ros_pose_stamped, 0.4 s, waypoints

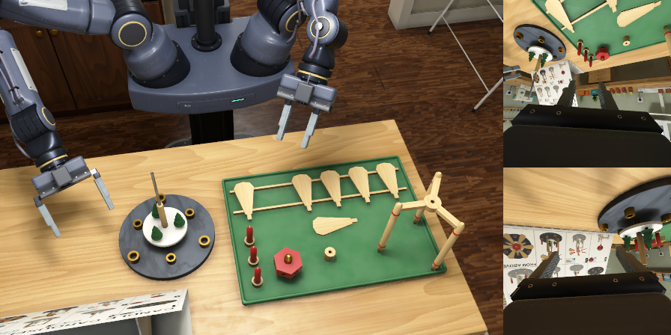R 549 -328 115, 75 34 -57, -42 91 0, 110. L 513 126 248, 60 -39 -70, 55 84 0, 43. Base. Camera 1182 -77 1082, -59 10 -80, 16 99 1
right_pose: {position: {x: 0.5494, y: -0.3282, z: 0.1149}, orientation: {x: -0.190, y: 0.866, z: 0.099, w: 0.453}}
right_gripper: {position: 0.1100}
left_pose: {position: {x: 0.5129, y: 0.1262, z: 0.2485}, orientation: {x: 0.263, y: 0.884, z: -0.111, w: 0.371}}
left_gripper: {position: 0.0425}
base: {forward: 0.0000, left: 0.0000, turn_left: 0.000}

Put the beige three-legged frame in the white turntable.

right_pose: {position: {x: 0.5493, y: -0.3279, z: 0.1151}, orientation: {x: -0.190, y: 0.866, z: 0.099, w: 0.453}}
left_pose: {position: {x: 0.5275, y: 0.2086, z: 0.2571}, orientation: {x: 0.263, y: 0.884, z: -0.109, w: 0.370}}
left_gripper: {position: 0.0455}
base: {forward: 0.0007, left: 0.0000, turn_left: 0.000}
